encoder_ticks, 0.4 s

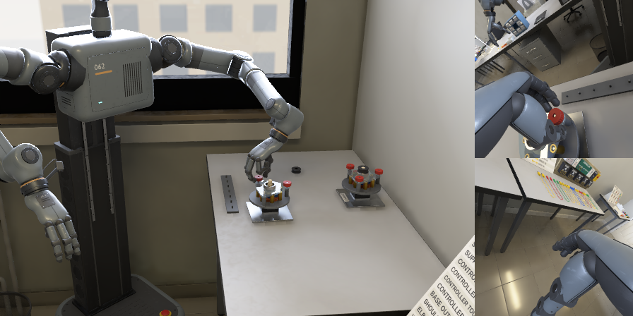R joints -12 117 -36 124 5 -14 104, 443 -405 158, 0 0 -100, 100 0 0, 96, tips 17 -13 122, 29 106 123, 6 107 125, -18 107 121. L joints 25 74 -38 101 112 -74 -84, 457 306 115, -1 1 -100, 24 97 1, 34, tips 17 -22 123, 26 -72 125, 6 -73 125, -13 -40 62. Torso joints 739. Base. Camera 1540 -895 883, -64 65 -40, 71 71 1
1914,3377,1634,3457,2108,1888,3228,96,17,-13,122,29,106,123,6,107,125,-18,107,121,2335,2890,1619,3203,3317,1206,1091,34,17,-22,123,26,-72,125,6,-73,125,-13,-40,62,739,0,0,2048

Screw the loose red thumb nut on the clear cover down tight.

1910,3375,1638,3456,2112,1886,3223,96,17,-13,122,29,106,124,6,107,125,-18,107,121,2191,3063,1613,3405,3165,1650,1642,35,17,-21,123,26,-73,125,6,-73,124,-13,-40,66,740,0,0,2048
